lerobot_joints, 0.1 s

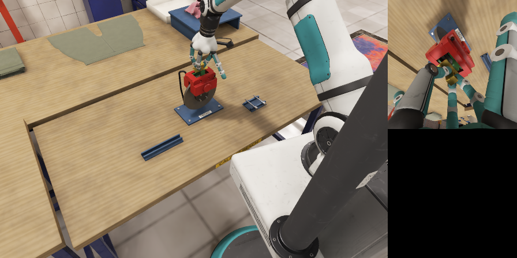R joints -6 44 82 10 48 -105, 708 101 267, 10 14 -99, -27 96 11, 10, tips 0 -16 146, 112 -37 130, 5 9 147, -7 9 147, -113 -37 129. Torso joints 805. Base. Camera -167 412 892, 64 -20 -74, -32 -95 -2
{"j1.pos": -6.0, "j2.pos": 43.8, "j3.pos": 81.6, "j4.pos": 9.8, "j5.pos": 48.4, "j6.pos": -105.3, "grip.pos": 6, "thumb_x.pos": 0.0, "thumb_y.pos": -16.4, "thumb_z.pos": 146.2, "index_x.pos": 112.5, "index_y.pos": -36.7, "index_z.pos": 129.5, "middle_x.pos": 5.3, "middle_y.pos": 9.1, "middle_z.pos": 147.2, "ring_x.pos": -6.7, "ring_y.pos": 9.2, "ring_z.pos": 147.2, "little_x.pos": -112.8, "little_y.pos": -36.6, "little_z.pos": 129.2, "t1.pos": 805.0, "forward.pos": 0.0, "left.pos": 0.0, "turn_left.pos": 0.0}

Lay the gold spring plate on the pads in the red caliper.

{"j1.pos": -6.0, "j2.pos": 44.0, "j3.pos": 81.7, "j4.pos": 9.8, "j5.pos": 48.2, "j6.pos": -105.4, "grip.pos": 0, "thumb_x.pos": 0.0, "thumb_y.pos": 0.9, "thumb_z.pos": 135.7, "index_x.pos": 111.9, "index_y.pos": -36.2, "index_z.pos": 130.2, "middle_x.pos": -0.7, "middle_y.pos": -3.2, "middle_z.pos": 139.3, "ring_x.pos": 0.2, "ring_y.pos": -2.5, "ring_z.pos": 139.6, "little_x.pos": -113.9, "little_y.pos": -36.6, "little_z.pos": 128.2, "t1.pos": 805.0, "forward.pos": 0.0, "left.pos": 0.0, "turn_left.pos": 0.0}
